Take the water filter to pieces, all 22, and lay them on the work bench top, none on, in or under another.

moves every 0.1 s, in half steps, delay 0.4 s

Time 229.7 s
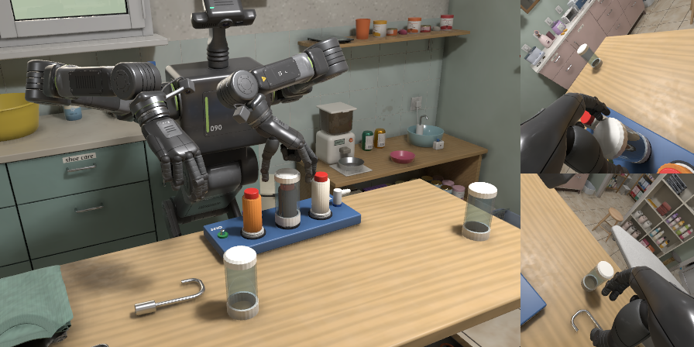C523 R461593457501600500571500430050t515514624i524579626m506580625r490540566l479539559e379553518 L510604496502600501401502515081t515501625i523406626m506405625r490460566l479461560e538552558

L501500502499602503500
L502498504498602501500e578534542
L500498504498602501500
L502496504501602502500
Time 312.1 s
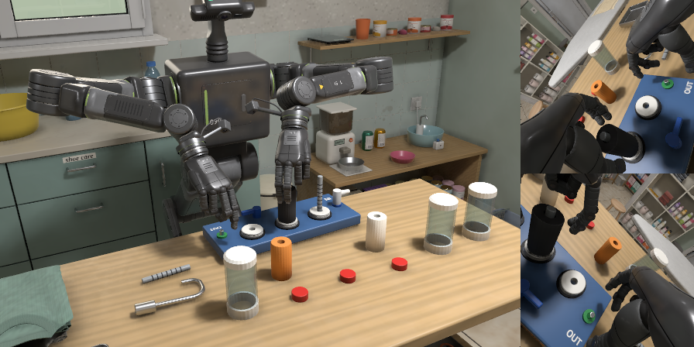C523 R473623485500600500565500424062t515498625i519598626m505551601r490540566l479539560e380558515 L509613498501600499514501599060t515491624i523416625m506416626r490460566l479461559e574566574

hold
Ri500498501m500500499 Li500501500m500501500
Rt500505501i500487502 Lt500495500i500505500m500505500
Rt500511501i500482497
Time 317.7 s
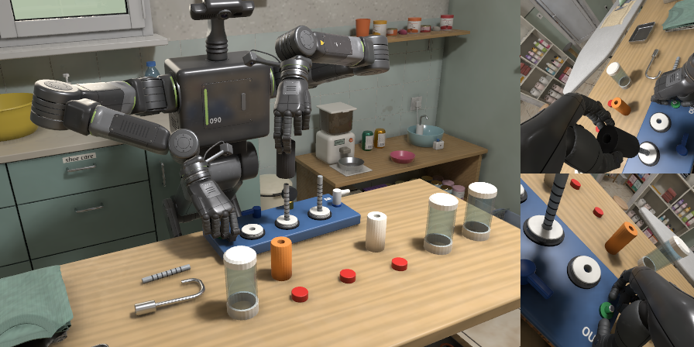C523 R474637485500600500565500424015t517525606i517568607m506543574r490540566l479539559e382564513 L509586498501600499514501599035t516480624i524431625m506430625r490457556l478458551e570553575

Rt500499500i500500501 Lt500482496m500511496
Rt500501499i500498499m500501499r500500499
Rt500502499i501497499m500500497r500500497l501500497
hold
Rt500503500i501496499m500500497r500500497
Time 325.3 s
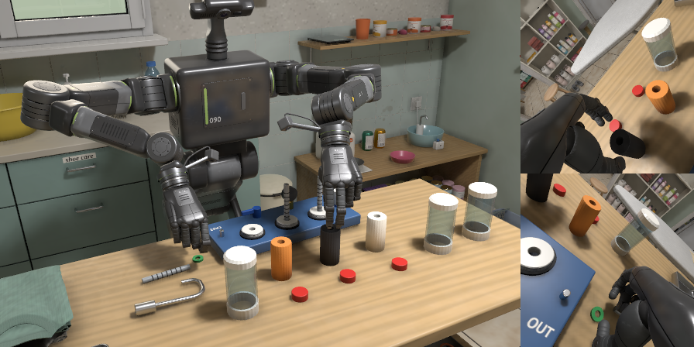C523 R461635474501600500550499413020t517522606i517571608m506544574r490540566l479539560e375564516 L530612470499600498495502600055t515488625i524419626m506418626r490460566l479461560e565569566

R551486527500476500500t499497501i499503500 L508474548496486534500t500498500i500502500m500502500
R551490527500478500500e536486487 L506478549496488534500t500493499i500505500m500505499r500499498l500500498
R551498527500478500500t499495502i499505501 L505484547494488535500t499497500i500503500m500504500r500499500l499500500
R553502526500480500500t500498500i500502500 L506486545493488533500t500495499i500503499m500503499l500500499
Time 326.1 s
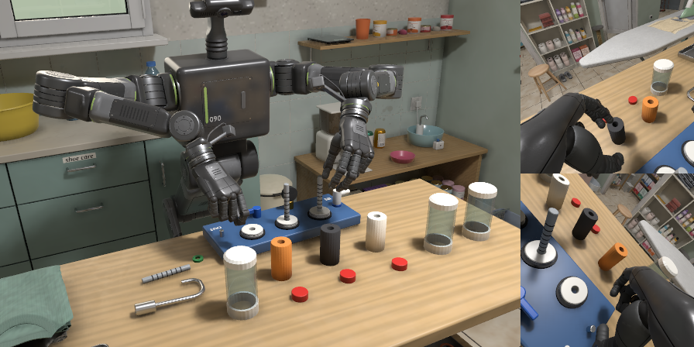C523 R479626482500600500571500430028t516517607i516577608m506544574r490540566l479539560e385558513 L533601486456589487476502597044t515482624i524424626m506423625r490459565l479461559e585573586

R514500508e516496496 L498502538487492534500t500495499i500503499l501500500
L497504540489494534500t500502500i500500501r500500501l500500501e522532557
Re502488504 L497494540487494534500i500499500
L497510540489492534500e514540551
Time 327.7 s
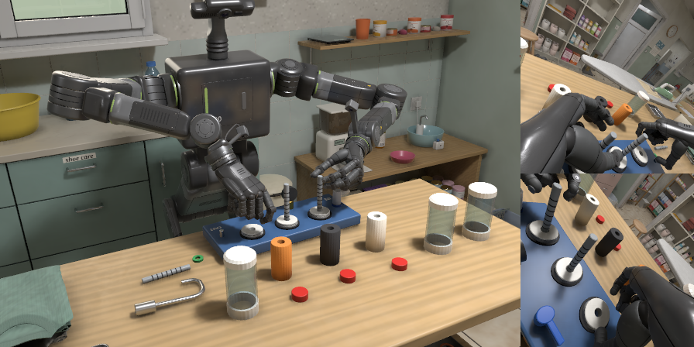C523 R490628488500600500581500441033t516514609i516580610m506544574r490540566l479539560e394559510 L532612509414532460457500590036t515479625i524427625m506428625r490460566l478461560e596597621

hold
hold
R497498499 L496496500
hold
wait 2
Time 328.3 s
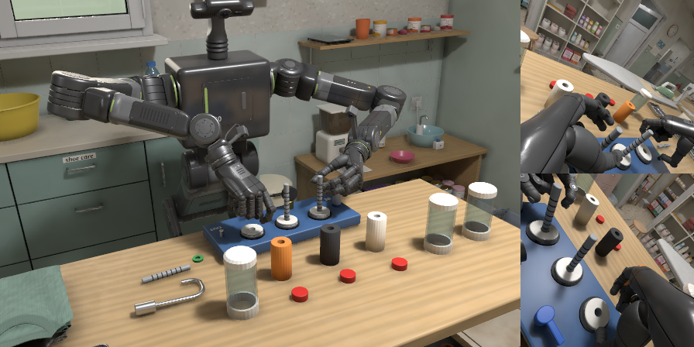C523 R490628488500600500581500441033t516514609i516580610m506544574r490540566l479539560e394558510 L532614509414532460457500590036t515479625i524427625m506428625r490460566l478461560e596598621

R499502503t499497504i499503504 Lt500496499i500502500m500502500
R501508502t499494508i499505508 Lt500497499i500501500m500501500
R501514502 Lt500492499i500503500m500503500r500500499l500500499
R498516501t500497504 Lt500496500i500504500m500504500r500500501l501500500
R498516501 Li500509500m500509500
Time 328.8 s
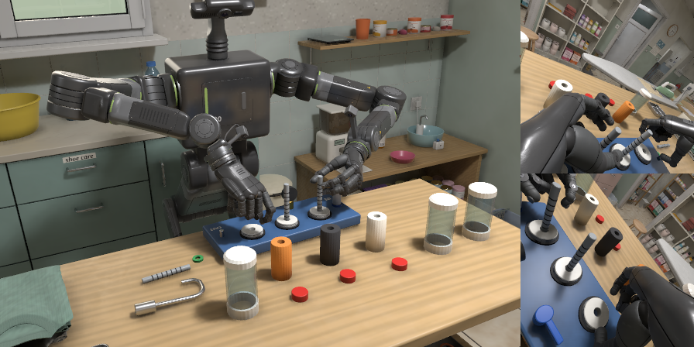C523 R490628487500600500581500441033t516514609i516580610m506544574r490540566l479539560e394559510 L531614509414532460457500590036t515479625i524427625m506428625r490460566l478461560e596599620

R498514501 Lt500498500i500504500m500504500r500500501
R500508500 Lt500498500i500504500m500504500
R499504503 Lt500497500i500503500m500503500
hold
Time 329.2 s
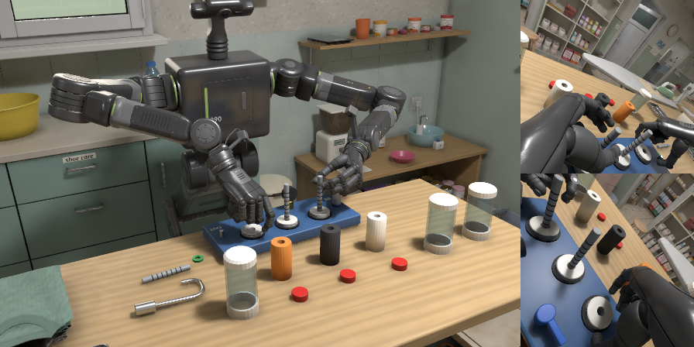C523 R490631487500600500581500441041t515508617i515585618m506544574r490540566l479539560e394560509 L531614509414532460457500590026t515472624i524431625m506432625r490460566l479461559e596599620

Lt499497500i500505500m500504500
Lt499497500i500505500m500505500
Lt500497500i500505500
Lt500497500i500505500m500505500
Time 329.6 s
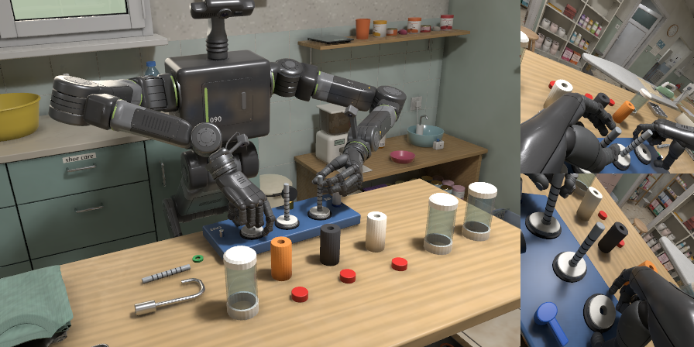C523 R490633487500600500581500441041t515508617i515585618m506544574r490540566l479539560e395561509 L531614509414532460457500590018t516470624i524437625m506438625r490460566l479461560e596599620

Lt500501500i500505500m500501500
Li500506500m500499500
Lt501494499i499502499m500503499r500500499l500500499
Lt502485496i498504498m500506497r500500497l500500498
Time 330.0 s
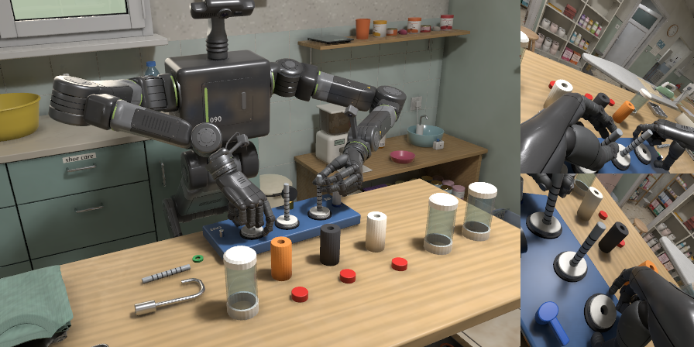C523 R490633488500600500581500441041t515508617i515585618m506544574r490540566l479539560e394561509 L531614509414532460457500590010t515467624i524442625m506442625r490460566l479461560e596599620

Lt502480493i498505496m499509496l500500497
Lt502483494i498507496r500500497
Rt500502500i500498500 Lt502483495i498509497r500500497l501500497
R500500500t500506500i500495500m500500498r500500498l500500498 L498494501m500509496r500500497
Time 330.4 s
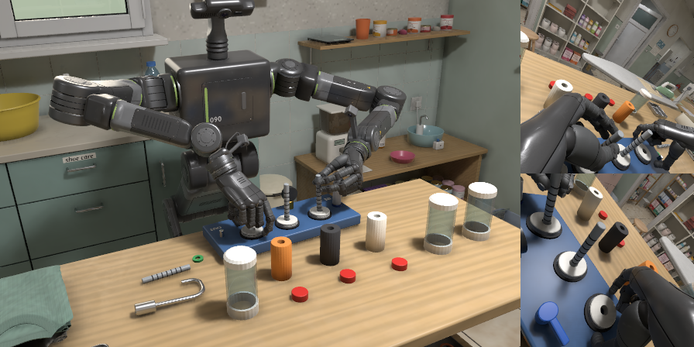C523 R490633488500600500581500441041t515508617i515585618m506544574r490540566l479539560e394561509 L531614509414532460457500590009t515468624i524445626m506444625r490460566l479461559e596599620

R500504500t500501500i500499500m500499500r500500501l500500499 L500492500r500500497l501499498
R501506502t500503500i500497500m500500499r500500499l500500499 L500490500r500500497l500500498
R499506503t500503499i501497499m500500497r500500497l500500498 L500490500
R498504501m500500497r500500497l501500497 L498488501t501483494m499508497r500499497l500500498
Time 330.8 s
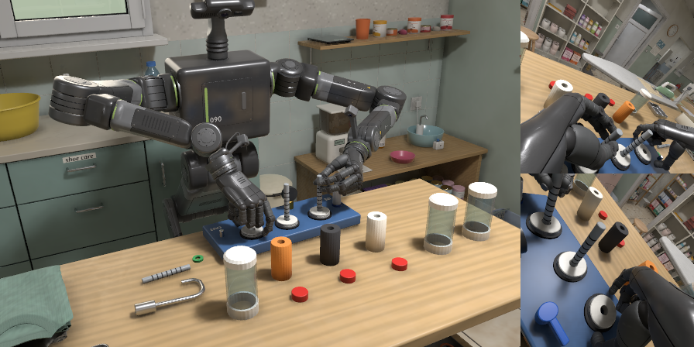C523 R490633487500600500581500441040t515509617i515584618m506544574r490540566l479539560e394561509 L531614509414532460457500590007t515465624i523444625m506444625r490460562l479461556e596599620

R496502502t500500494i500501494m500500502r500500502l500500501 L497484499
R499504503t500499500i500502500m500500503r500500503 L499482498
R499504503t500501501i500499501m500500499r500501499l500501500 L499480498m499508496r499499499l500499499
R498504501t500503499i500496499r500500497l501500497 L498480501
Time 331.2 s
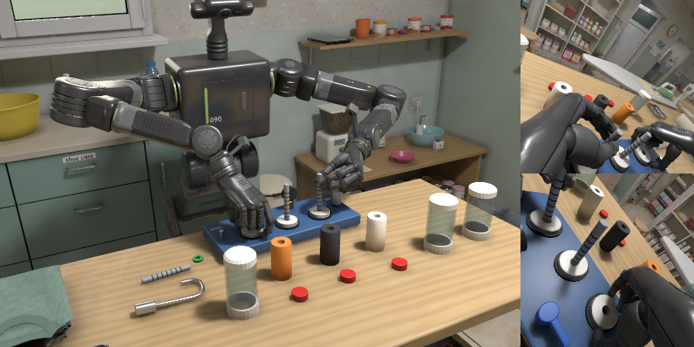C523 R491634487500600500581500441034t515513616i515580618m506544571r490540563l479539558e395562509 L532613508414532460457500590006t515466624i523444626m507444625r491460559l479461554e596598620

R496508502l501500497 L498480501
R497510499m500500497r500500497l500500498 L496480502r500499499l500499499
R497508499m500500497l500500498 L496480502
R498510501m500500497r499500497l500500498 L498482501
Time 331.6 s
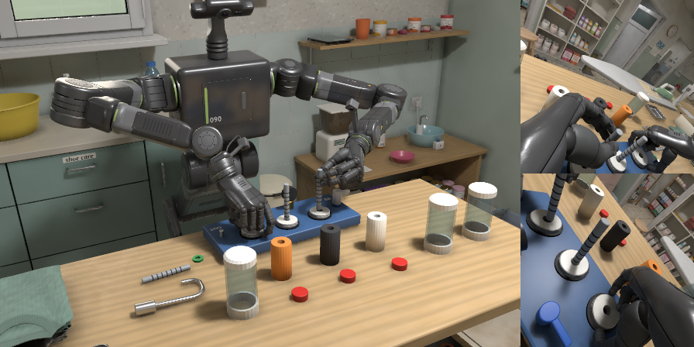C523 R491635487501600500581499441034t515513615i515581616m506544572r490541564l479539558e395562508 L532609508414532460457500590006t515466624i523444626m506444625r490459557l479460552e596597620

R498510501m500500497r499501497l500501498 L500486500
Rt500504500m500500497 L498488501
L498490501
Ri500498499m500501499r500501499l500501499
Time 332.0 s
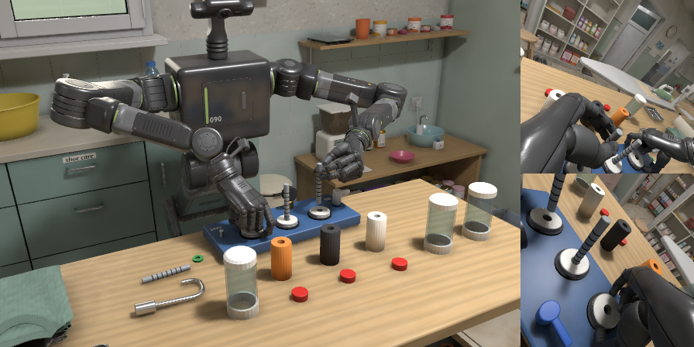C523 R491636487501600500581499441033t515513612i515579613m506544568r491540561l479539555e395563508 L531606508414532460457500590006t515466624i523444626m506444625r490458556l478459551e596596619

hold
hold
hold
Rt501505499
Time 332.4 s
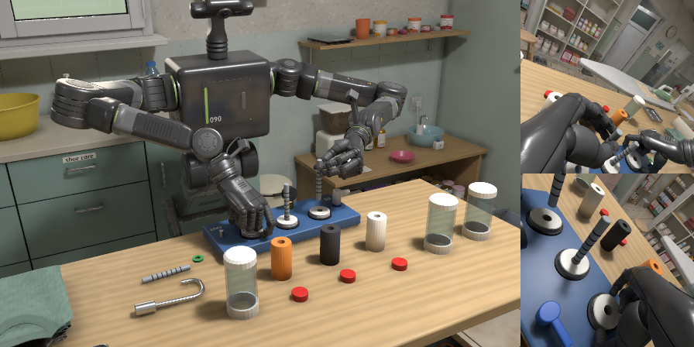C523 R491636487501600500580499441033t515513612i515579613m506544565r490541558l478540553e395563508 L531604508414532460457500590006t515466624i523444626m506444625r490458556l478459551e596595619

hold
R497506499 L506498499503500496500
R497502499 L516498500504500491500
R497500499 L528496501508500485500
R497498499 L535494501509500479500
R498496501 L543492504511500474500
R498492501 L547492506512500471500
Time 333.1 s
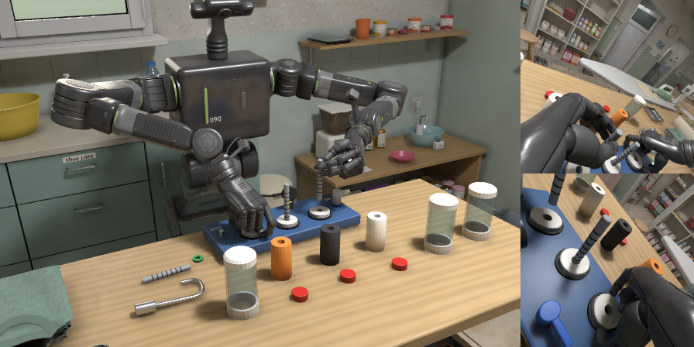C523 R491636487501600500581499441034t515513611i515579612m506545565r490542558l478541552e395563508 L532604508415534460457500590006t515466624i523444626m506444625r490458556l478459551e597594619

R499488503i501497499 L549492507513500470500e505466504
R499484503 L550494505513500470500
R499482503 L548498501513500470500
R496482502 L546500500513500470500
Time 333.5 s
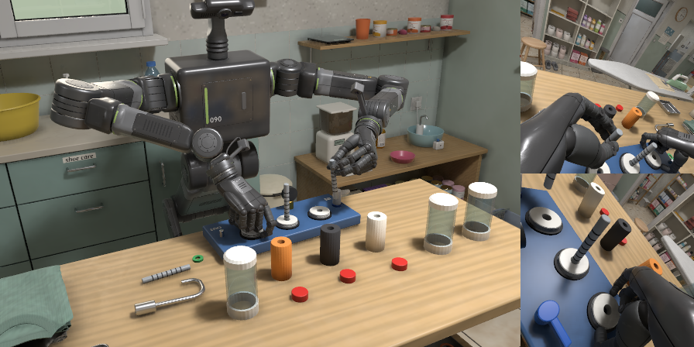C523 R491636487500600500581500441033t516514611i515579612m506545565r490542558l478541552e395563508 L540604508421549463457500590006t515466624i523444626m506444625r490458556l478459551e598589620

R498482501 L543502499515500469500
R499482503 L543506499515500469500t500483494r500499500l500499500
R499482503 L541510496513500470500
R499482503 L541514496513500470500
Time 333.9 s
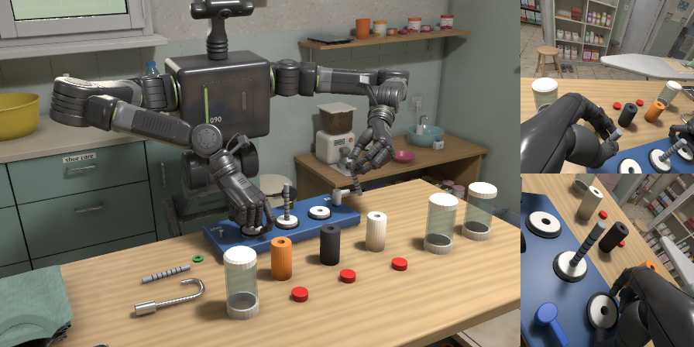C523 R491633487500600500580500441032t515514611i516578612m506545565r490542558l478541552e395562509 L551604509433567468457501590006t515466624i523444626m506444625r490458556l478459551e598583621

L538516498513500470500
R498494501 L538516500513500470500
L536518499513500470500
L537518496513500470500e495484478
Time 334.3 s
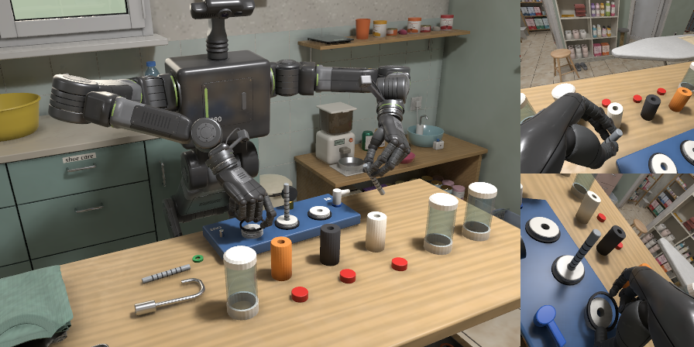C523 R491630487500600500581500441032t515515611i516579612m506545565r490542558l478541552e394560509 L560607508449582475458501591006t514466624i523445626m506444625r490457556l478458551e598580618

L538516495513500470500
L538516495512500468500
L538516495512500468500
L537516496513500470500
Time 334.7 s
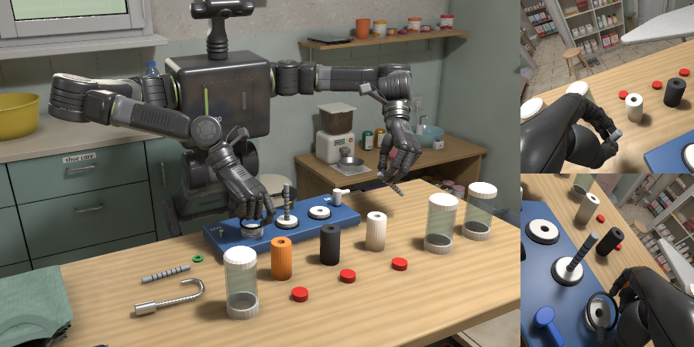C523 R491629487500600500581500441032t515515611i516579612m506545565r490542558l478541552e394560509 L569611508467593484458501591006t514466624i523445626m506444625r490457556l478458551e597578614

L534516495513500470500
L530522497513500470500
L531530499513500470500
L532540501513500470500
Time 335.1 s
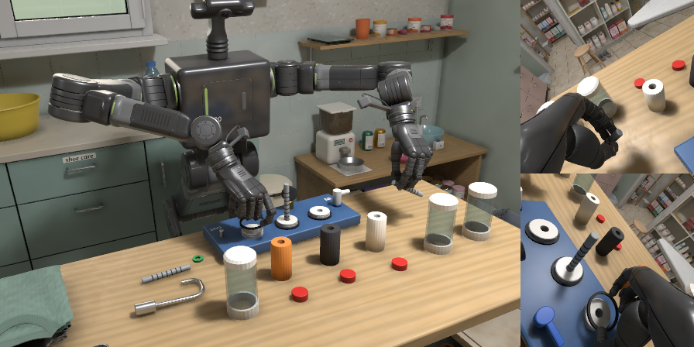C523 R491629487500600500581500441032t515515611i516579612m506545565r490542558l478541552e394560509 L577615507487599493458502591006t514466624i523445626m506444625r490457556l478458551e596576609

L530548502513500470500e491504475
L523552501512500473500
L514550501507500480500
L505546502503500489500
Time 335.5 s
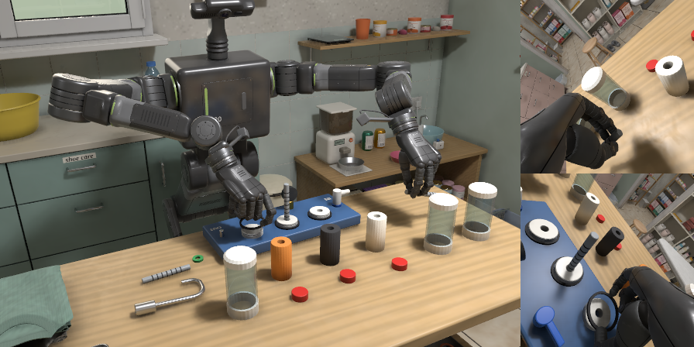C523 R491629487500600500581500441032t515515611i516579612m506545565r490542558l478541552e394560509 L585621506508600502459501591006t514466624i523445626m506444625r490457556l478458551e594575605

L502536504
L499526503
L501516502
L500510500
